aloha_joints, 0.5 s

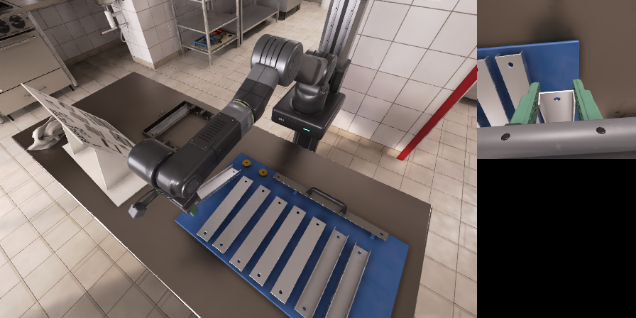R joints 0 70 22 0 94 2, 785 -61 964, -11 1 -99, -4 -100 0, 40. Torso joints 480. Base. Camera 923 223 1510, -51 -37 -78, -57 82 -2
[-0.004, 1.226, 0.385, 0.005, 1.635, 0.039, 0.36, 0.480, 0.000, 0.000, 0.000]

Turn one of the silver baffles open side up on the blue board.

[-0.007, 1.235, 0.538, -0.002, 1.366, 0.044, 0.35, 0.480, 0.000, 0.000, 0.000]
